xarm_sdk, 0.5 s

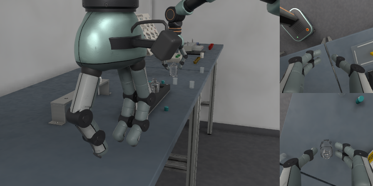R 282 -707 899, -1 0 -100, 96 29 -1, 45, tips 0 -32 145, 12 30 147, -12 30 147. L 421 332 1013, 0 0 -100, 60 80 0, 26, tips 0 22 146, 12 -21 146, -12 -21 147. Base. Camera 374 656 1164, 5 -96 -28, -100 -5 0
right.set_servo_cartesian([281.8, -706.7, 898.8, -179.5, 0.0, 107.0])
right.set_gripper_position(301)
right.move_thumb(0.0, -31.6, 145.4)
right.move_index(11.5, 30.1, 146.7)
right.move_middle(-11.5, 30.1, 146.6)
left.set_servo_cartesian([420.8, 332.2, 1013.1, -180.0, 0.1, 143.1])
left.set_gripper_position(174)
left.move_thumb(0.0, 21.8, 145.5)
left.move_index(11.5, -21.3, 146.1)
left.move_middle(-11.5, -20.8, 146.9)
base.move(0.0, 0.0, 0.0)

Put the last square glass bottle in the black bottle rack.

right.set_servo_cartesian([282.6, -706.8, 898.4, -179.5, 0.0, 107.0])
right.set_gripper_position(197)
right.move_thumb(0.0, -23.1, 145.4)
right.move_index(11.5, 21.8, 146.7)
right.move_middle(-11.5, 21.8, 146.5)
left.set_servo_cartesian([421.0, 332.2, 1013.0, -179.9, 0.1, 143.1])
left.set_gripper_position(176)
left.move_thumb(0.0, 22.4, 145.4)
left.move_index(11.5, -21.4, 146.0)
left.move_middle(-11.5, -21.4, 146.9)
base.move(0.0, -0.1, 0.0)
